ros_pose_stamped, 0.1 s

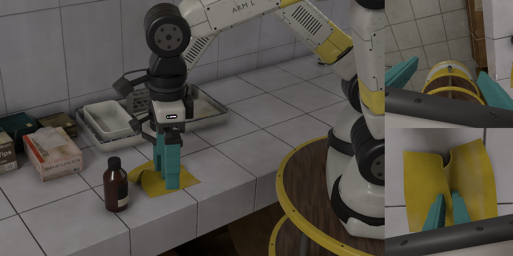R 600 -40 14, 0 0 -100, 83 -56 0, 15. L 500 344 292, 0 0 -100, 35 -94 0, 110. Camera 313 1186 841, 14 -87 -48, -98 -17 2
right_pose: {position: {x: 0.5996, y: -0.0405, z: 0.0136}, orientation: {x: -0.882, y: -0.471, z: -0.001, w: 0.002}}
right_gripper: {position: 0.0145}
left_pose: {position: {x: 0.4998, y: 0.3436, z: 0.2918}, orientation: {x: 0.984, y: 0.176, z: -0.001, w: 0.000}}
left_gripper: {position: 0.1100}

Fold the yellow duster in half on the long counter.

right_pose: {position: {x: 0.5984, y: -0.0418, z: 0.0109}, orientation: {x: -0.882, y: -0.471, z: 0.000, w: 0.002}}
right_gripper: {position: 0.0075}
left_pose: {position: {x: 0.4997, y: 0.3436, z: 0.2918}, orientation: {x: 0.984, y: 0.176, z: -0.001, w: 0.000}}
